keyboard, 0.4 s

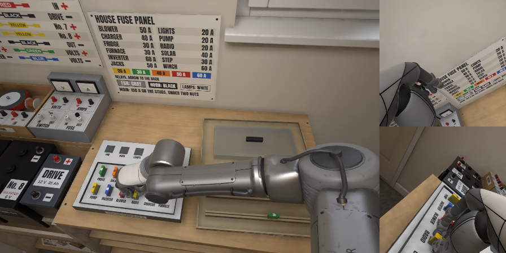R -188 659 296, -6 100 5, -100 -7 7, 1, tips 17 40 134, 24 58 135, 3 56 136, -11 47 60. L -247 91 436, 0 100 0, -2 0 -100, 104, tips 9 10 133, 25 -112 135, 7 -113 135, -11 -113 131. Base. Camera 711, -2 76 65, 100 3 0

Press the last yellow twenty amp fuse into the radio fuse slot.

R> d1 f4 s1 x1 thumb 4 0 0 middle 1 1 2
